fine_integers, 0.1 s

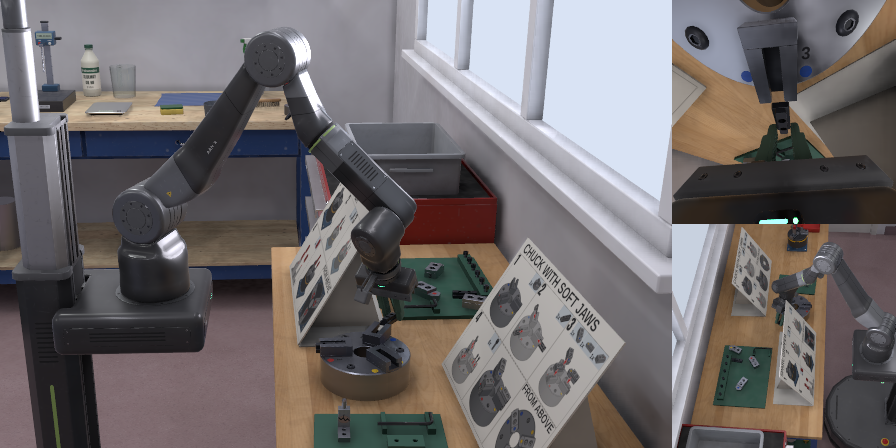R 554 -134 76, 22 39 -89, -88 48 -1, 18. Base. Camera 332 -1647 805, 6 94 -33, 100 -6 1
55417,-13403,7610,-13882,23398,3188,1848,0,0,0

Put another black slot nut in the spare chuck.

55064,-14215,7124,-13876,23395,3196,0,1,14,-1
